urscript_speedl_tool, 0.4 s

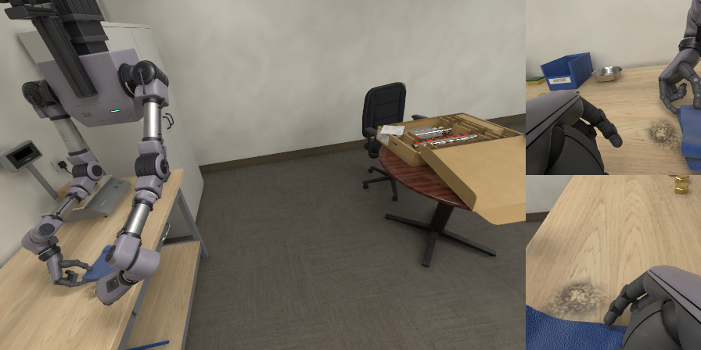R -806 719 502, 63 74 24, -7 36 -93, 19, tips 15 23 124, 22 69 125, 5 43 74, -11 40 66, -27 37 60. L -588 660 405, -40 87 30, 83 20 53, 24, tips 15 -19 125, 23 -74 126, 5 -43 75, -11 -40 66, -27 -37 60. Base. Camera 900, -7 55 83, 99 13 0

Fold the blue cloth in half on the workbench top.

speedl(in_tool([0.001, -0.003, -0.001, 0.00, 0.00, 0.00]), a=5) # right
rq_move(205) # right
set_thumb([0.000, 0.000, 0.000]) # right
set_index([0.000, 0.000, 0.000]) # right
set_middle([0.000, 0.000, 0.000]) # right
set_ring([0.000, 0.000, 0.000]) # right
set_little([0.000, 0.000, 0.000]) # right
speedl(in_tool([0.000, 0.000, 0.000, 0.00, 0.00, 0.00]), a=5) # left
rq_move(191) # left
set_thumb([0.000, 0.000, 0.000]) # left
set_index([0.000, 0.000, 0.000]) # left
set_middle([0.000, 0.000, 0.000]) # left
set_ring([0.000, 0.000, 0.000]) # left
set_little([0.000, 0.000, 0.000]) # left
set_base([0.000, 0.000, 0.000])
